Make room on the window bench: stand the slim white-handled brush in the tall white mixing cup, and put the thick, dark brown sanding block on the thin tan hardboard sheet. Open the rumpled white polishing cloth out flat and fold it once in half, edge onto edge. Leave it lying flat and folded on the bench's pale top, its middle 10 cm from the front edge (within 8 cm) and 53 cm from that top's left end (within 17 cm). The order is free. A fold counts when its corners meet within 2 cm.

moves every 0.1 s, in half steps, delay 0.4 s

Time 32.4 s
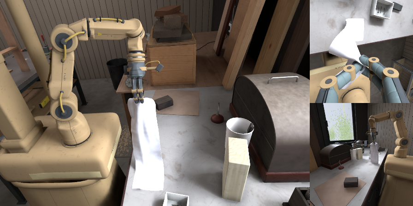C533 R481596397498592462496462408000t500493622i510503624m490503623e434537400

R507594570524500498500
R507596570524500498500
R507596572522500498500
R509592571522500498500
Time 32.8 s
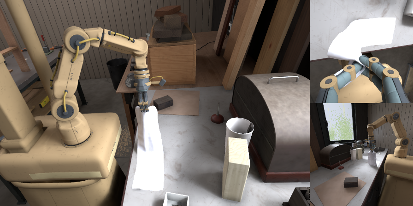C533 R482615411498596474495474404000t500493622i510503624m490503623e439540404

R509584569524500498500
R507574568528502497500
R505558566530500497500
R506542562530500497500
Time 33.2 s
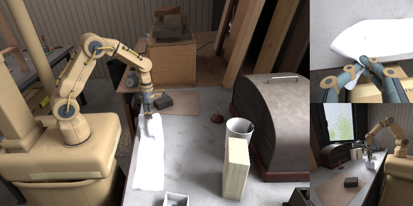C533 R484637428499599488495488401000t500493622i510503624m490504623e448548412

R505530552526500499500
R504522542522500500500
R502512524514502499500
R503502506
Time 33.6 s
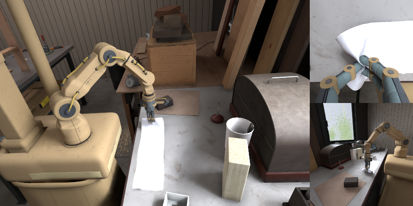C533 R485653444500600505495505400000t500494622i510503624m490504623e454559419

hold
R502498498502500500500
hold
hold
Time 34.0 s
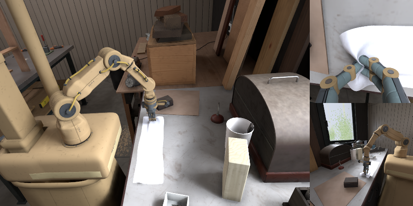C533 R486658453501598520495520402000t500494622i510503624m490504623e456563421

Ri500495498m500495498
Rt500501499i500501499m500501499
R500498498t500491500i500511500m500511500
R500494496t500485500i500517500m500517500
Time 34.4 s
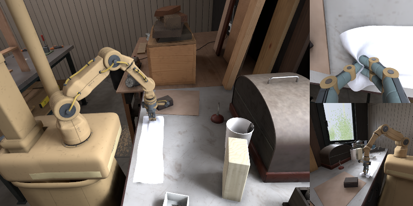C533 R486658453501598521495521402000t500494622i510503624m490504623e456563421

R501478488t500485500i500517500m500516500
R499464474498502500500i500511500
R498474444492508501500
R496492418486514503500
R496502406484516504500
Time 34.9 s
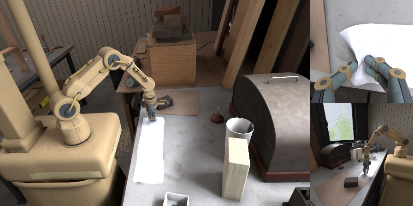C533 R486656452501598521495521402021t500482622i510516623m490517623e455561420

R496508400484516502500
R494510402482516502500
R495510412484514504500
R497508430486512503500
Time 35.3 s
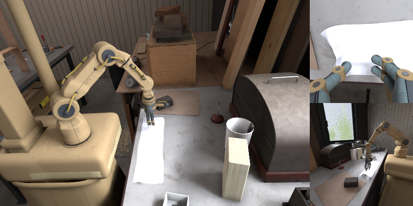C533 R485653439501599514487514402030t500477622i510522623m490521623e454556415

R499506448490508501500
R499504472494504501500
hold
hold
